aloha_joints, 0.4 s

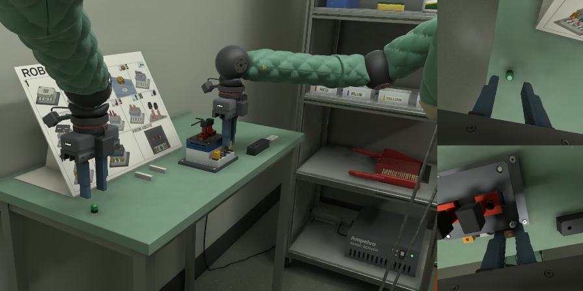R joints 57 12 -80 98 -123 96 58, 635 177 859, 0 0 -100, 40 -92 0, 15. L joints 80 86 -110 113 76 -63 54, 546 593 853, 0 0 -100, 39 -92 0, 34. Torso joints 776. Base. Camera -242 906 1224, 74 -59 -32, -61 -79 4
[1.396, 1.503, -1.915, 1.974, 1.332, -1.099, 0.937, 0.31, 0.988, 0.204, -1.393, 1.712, -2.140, 1.680, 1.014, 0.13, 0.776, 0.000, 0.000, 0.000]

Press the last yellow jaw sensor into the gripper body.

[1.392, 1.501, -1.917, 1.973, 1.327, -1.093, 0.941, 0.31, 0.988, 0.203, -1.394, 1.713, -2.140, 1.680, 1.014, 0.00, 0.776, 0.000, 0.000, 0.000]
